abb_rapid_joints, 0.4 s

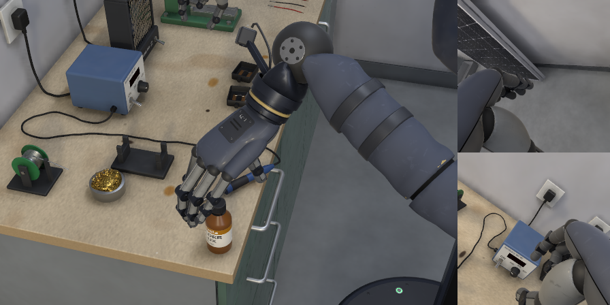R joints 73 117 -101 135 17 -47 96, 350 -520 253, 26 -8 -96, 74 -62 25, 24, tips 15 20 124, 15 74 125, 6 44 74, -10 41 66, -21 39 60. L joints 71 13 -66 96 36 -98 67, 574 -12 316, 0 0 -100, -100 0 0, 96, tips 15 12 123, 21 -106 124, 4 -106 125, -13 -107 122, -28 -104 102. Torso joints 858. Camera 861 527 941, -36 -65 -67, -87 49 -1
T_ROB_R: MoveAbsJ [72.8,117.4,-101.1,134.6,17.0,-46.6,96.1], vmax, fine, tool0;
T_ROB_R: g_MoveTo 24.4;
T_ROB_R: Set_thumb [14.8,19.6,124.2];
T_ROB_R: Set_index [15.2,74.2,125.1];
T_ROB_R: Set_middle [6.1,43.7,74.3];
T_ROB_R: Set_ring [-9.7,40.6,66.2];
T_ROB_R: Set_little [-21.5,39.0,59.9];
T_ROB_L: MoveAbsJ [70.7,13.0,-65.9,96.4,36.1,-98.3,66.7], vmax, fine, tool0;
T_ROB_L: g_MoveTo 96.0;
T_ROB_L: Set_thumb [15.0,12.0,123.1];
T_ROB_L: Set_index [21.1,-105.6,124.2];
T_ROB_L: Set_middle [4.0,-106.2,125.3];
T_ROB_L: Set_ring [-12.6,-106.9,121.5];
T_ROB_L: Set_little [-28.2,-104.4,102.2];
Set_torso [857.6];

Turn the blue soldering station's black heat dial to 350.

T_ROB_R: MoveAbsJ [78.7,108.9,-112.7,132.8,4.5,-64.1,119.2], vmax, fine, tool0;
T_ROB_R: g_MoveTo 24.7;
T_ROB_R: Set_thumb [14.4,19.6,124.0];
T_ROB_R: Set_index [15.5,74.0,125.3];
T_ROB_R: Set_middle [6.0,43.8,74.7];
T_ROB_R: Set_ring [-9.7,40.8,66.3];
T_ROB_R: Set_little [-20.5,39.0,59.9];
T_ROB_L: MoveAbsJ [70.7,13.1,-65.9,96.3,36.1,-98.2,66.7], vmax, fine, tool0;
